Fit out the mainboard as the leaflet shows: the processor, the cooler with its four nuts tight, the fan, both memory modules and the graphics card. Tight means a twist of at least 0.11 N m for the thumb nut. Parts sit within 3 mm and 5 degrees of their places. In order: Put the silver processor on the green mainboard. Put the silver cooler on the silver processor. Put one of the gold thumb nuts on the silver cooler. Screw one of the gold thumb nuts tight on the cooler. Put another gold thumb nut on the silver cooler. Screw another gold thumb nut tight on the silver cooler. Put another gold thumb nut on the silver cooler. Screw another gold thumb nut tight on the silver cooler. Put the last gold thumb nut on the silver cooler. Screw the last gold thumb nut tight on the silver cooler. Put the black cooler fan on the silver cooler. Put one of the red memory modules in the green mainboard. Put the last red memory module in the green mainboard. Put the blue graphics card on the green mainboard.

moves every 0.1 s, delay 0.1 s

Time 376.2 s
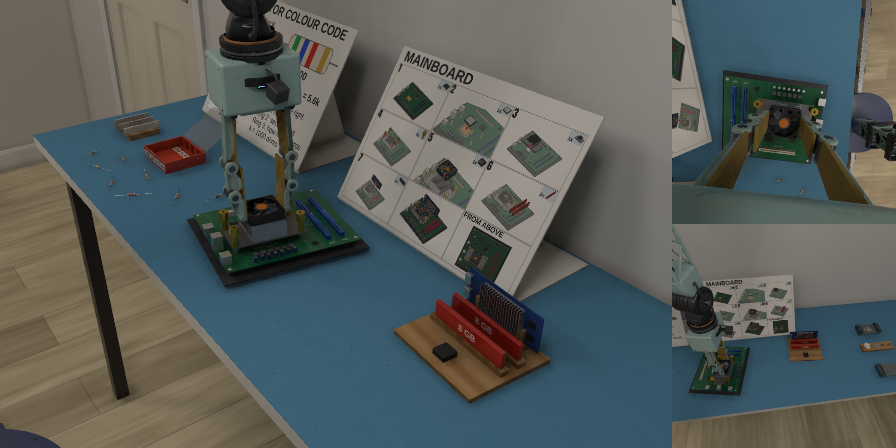C530 R471630497498600502409499458058e442433492

hold
hold
hold
R500500500500500500515
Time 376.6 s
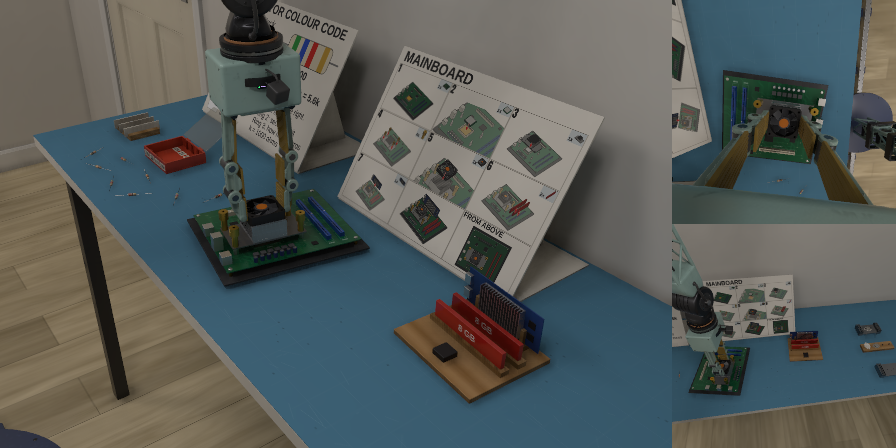C530 R471630497498600502409499458058e442433492

R500500500500500500511
hold
hold
hold
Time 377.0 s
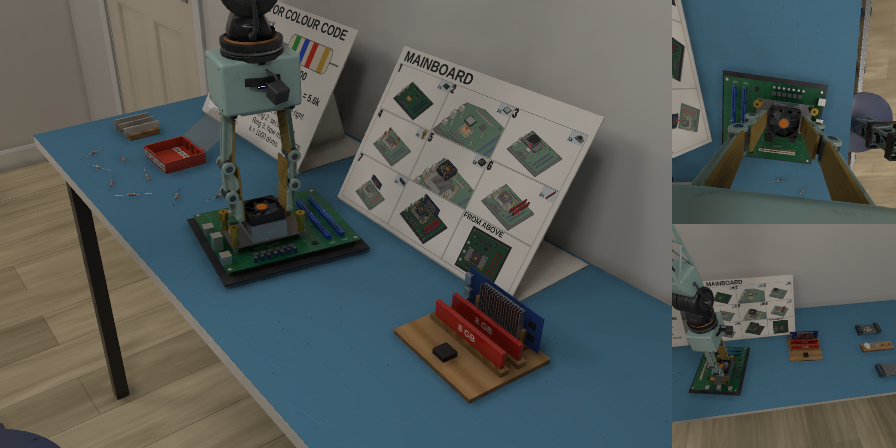C530 R471630497498600503409499458070e442433491

hold
R500499500
R500497500
R499494500
R499492500
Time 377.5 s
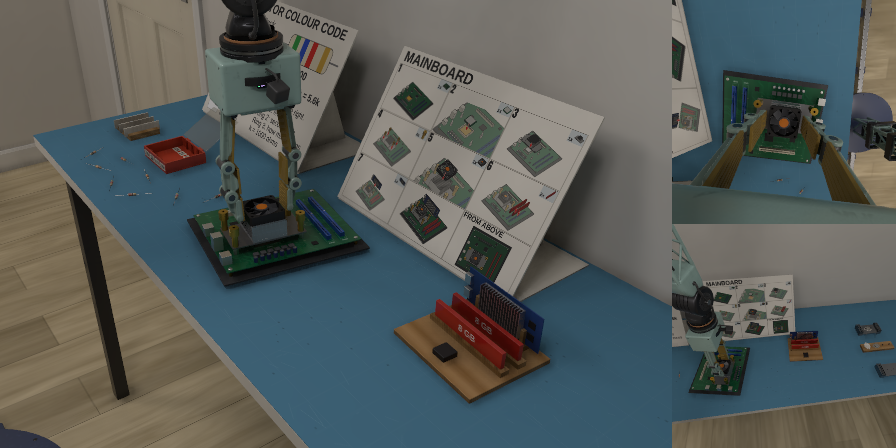C530 R471630497498600502409499458070e442433491

R500492500
R501492500
R501491500
R500491500
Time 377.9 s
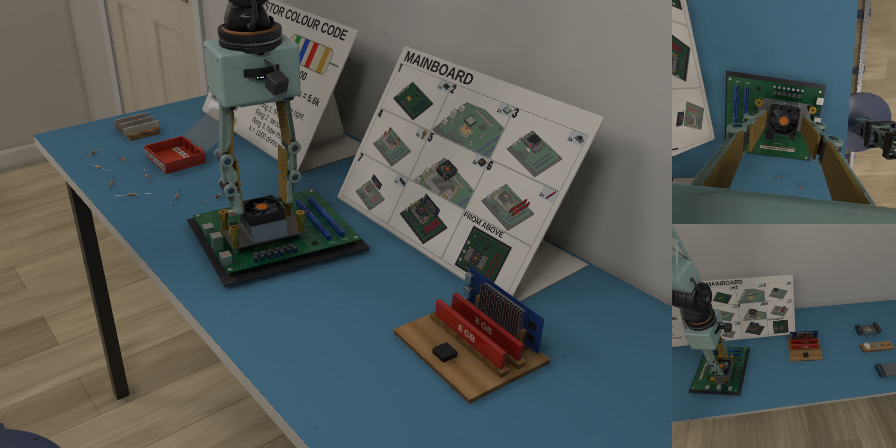C530 R471627497498600502409500458069e439430491

R500494500
hold
hold
R503499497500500500460
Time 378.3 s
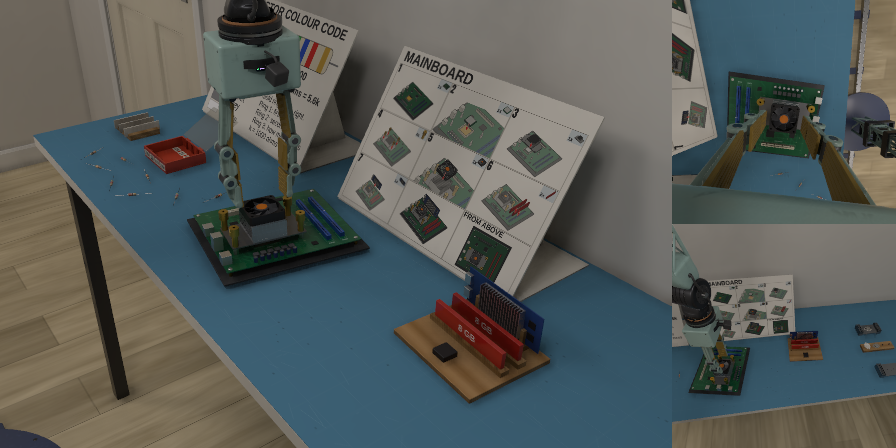C530 R471624497498600502409499458069e438428491

R507497494500500500460
R513494489500499500460
R519493484500499500460
R524491479500499500470
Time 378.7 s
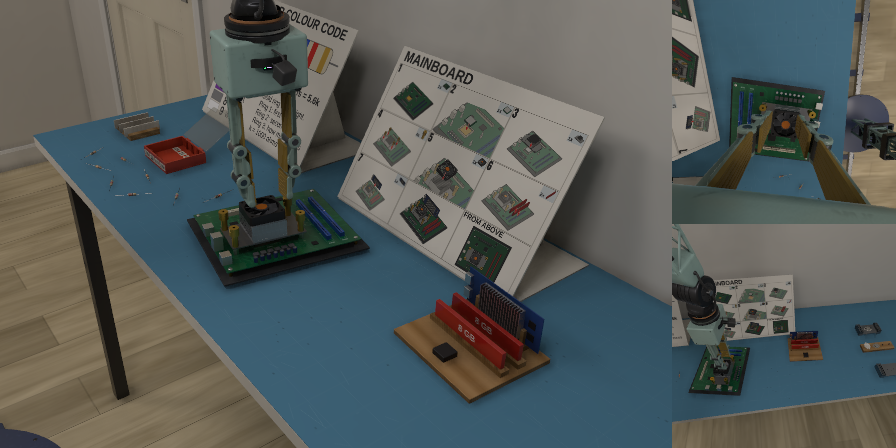C530 R475622494498600502410499457041e438428488

R527491475500499500500
R530494474499498500500
R532498474
R532502475499499499500
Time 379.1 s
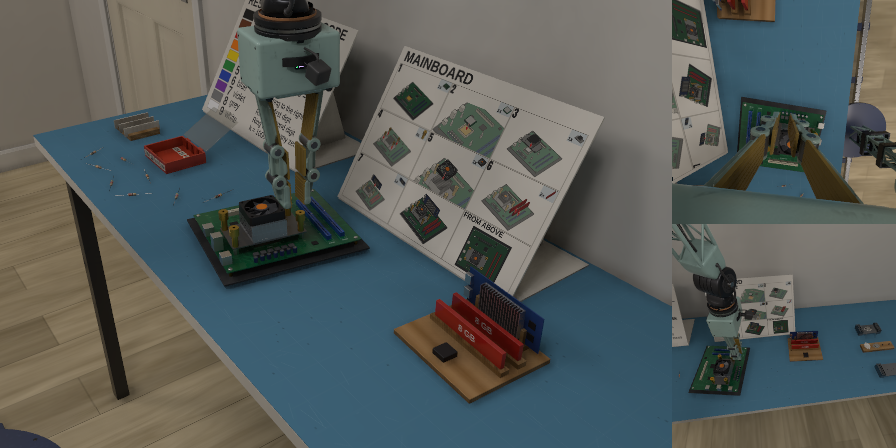C530 R486619484497600503410499455018e439428480

R531502475499499499500
R531501474499498499500
R531501474
R530501473
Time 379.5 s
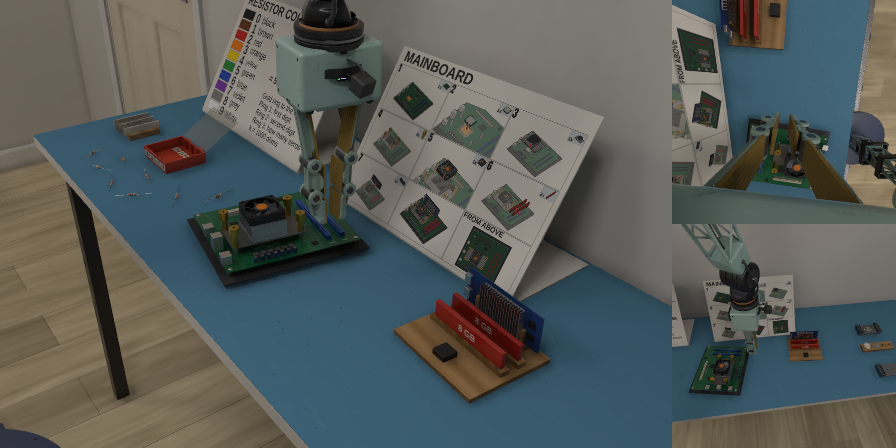C530 R499620473497600502411498454018e444433473

R530501473500499498500
R531501473499498498500
R531501474499498499500
R533501475499498499500
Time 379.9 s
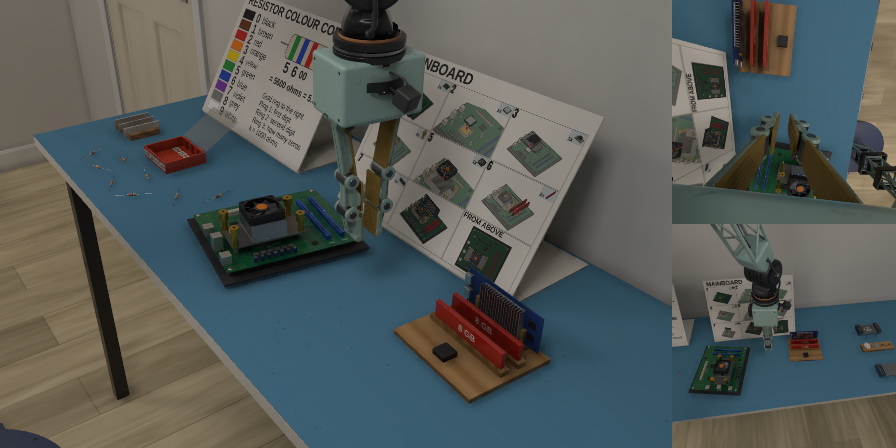C530 R512620462497600503412499452018e448438465

R532502474
R532503473499499498500
R531503472499499498500
R531503472499498498500
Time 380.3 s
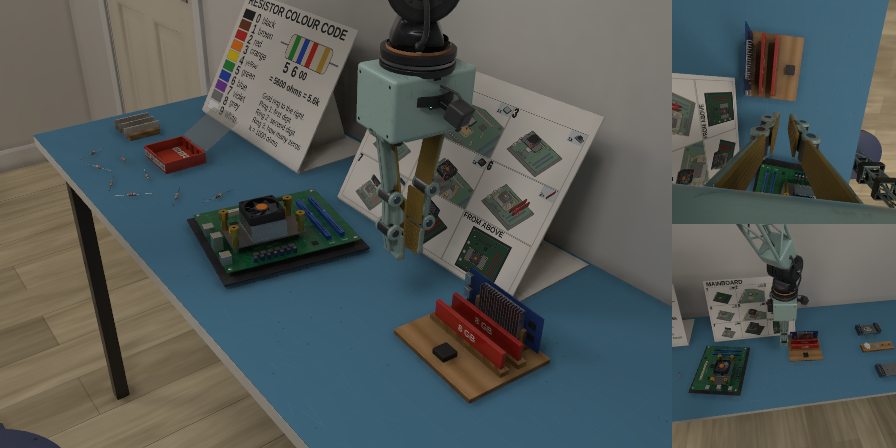C530 R525621451497600502413498450018e453445458

R532502472
R532502474
R531504475
R526513479
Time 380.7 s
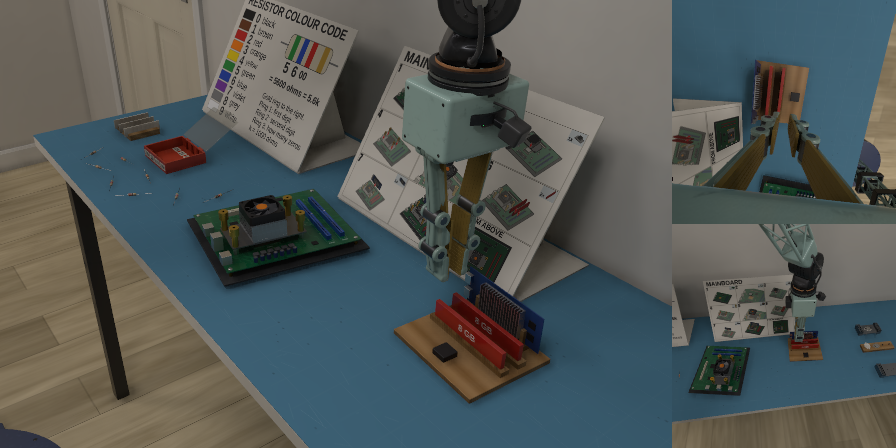C530 R538622439497600502414498449018e458453451

R520522485
R509528493
R501527498
R499520500
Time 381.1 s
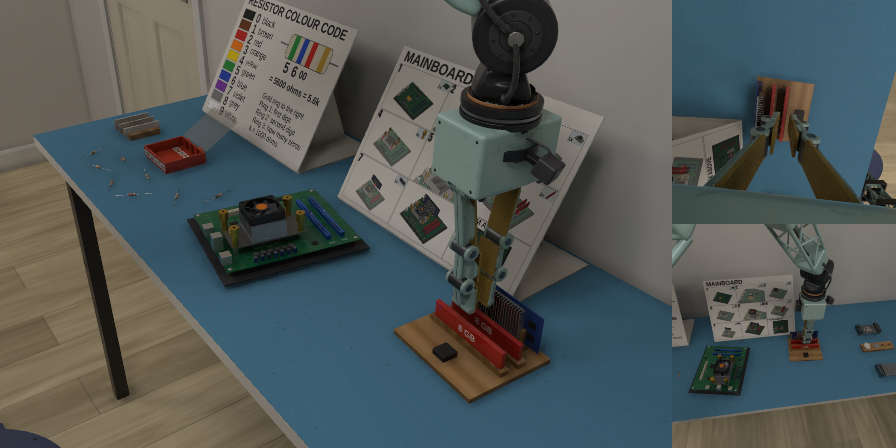C530 R545631434496600502414498449018e464464447

R500514500
R500507500500499499500
hold
hold
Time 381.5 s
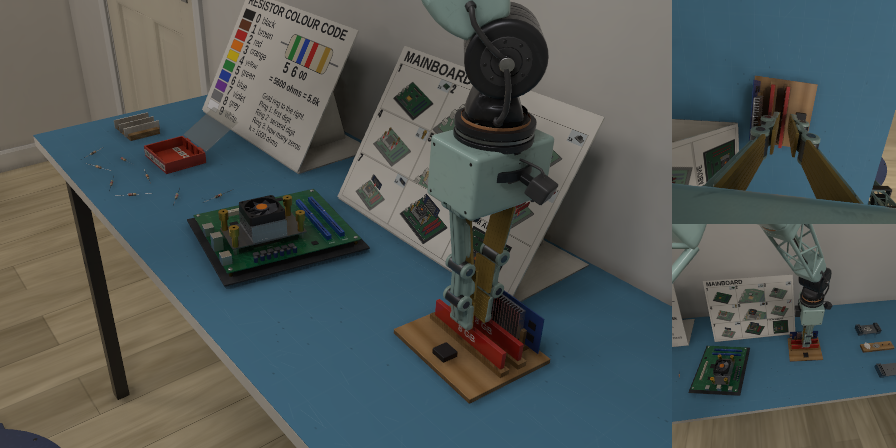C530 R545636434498600502415499448018e465467447

hold
R500502500
R500503500
R500505500
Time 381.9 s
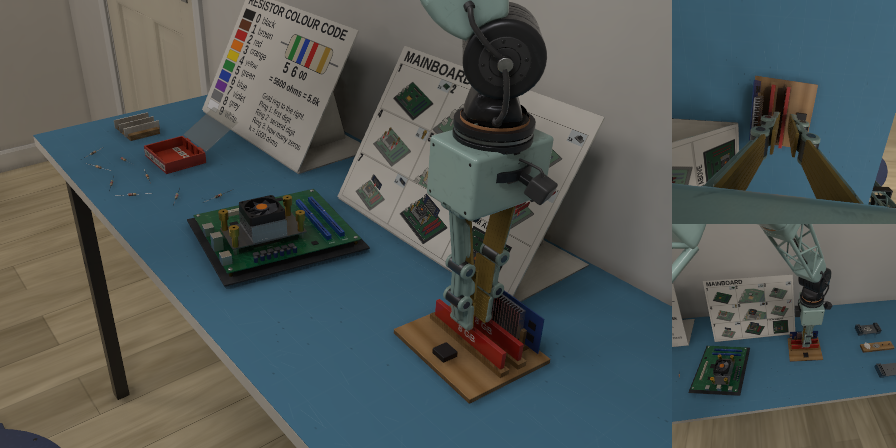C530 R545636434498600502415499448018e465467447

R500506500
R500507500
R500507501
R500506501
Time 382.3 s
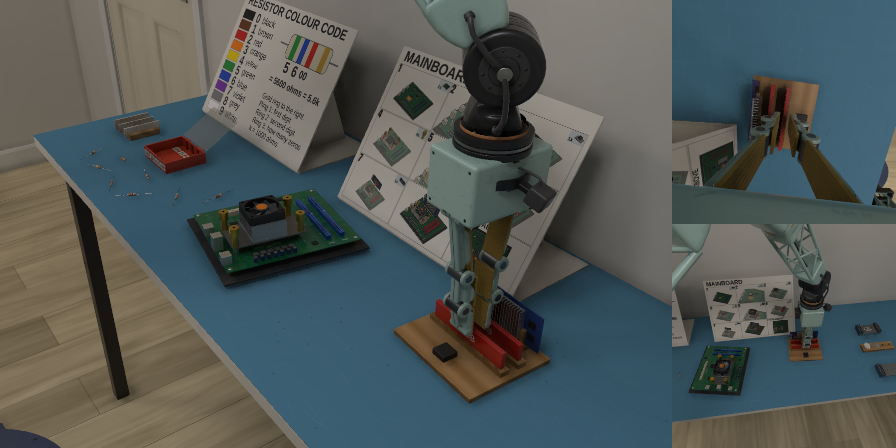C530 R545638434498600502415499448018e466469447

R500506501
R500506500
R500507500
R500506500
